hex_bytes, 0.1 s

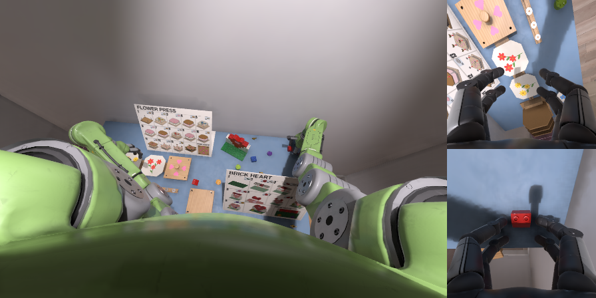R 450 865 400, 1 100 0, 10 0 99, 47, tips 18 -31 147, 18 31 147, -18 31 146, -18 -31 146. L -443 675 246, 0 100 -1, -54 0 -84, 58, tips 19 37 146, 18 -37 147, -18 -37 147, -18 37 146. Base. Camera 1666, 0 91 42, 100 0 0

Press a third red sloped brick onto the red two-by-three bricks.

800800800800800800A0B8008008008008008008008008008008008008008008008008008008B5800800800800800800800800800800800800800800800
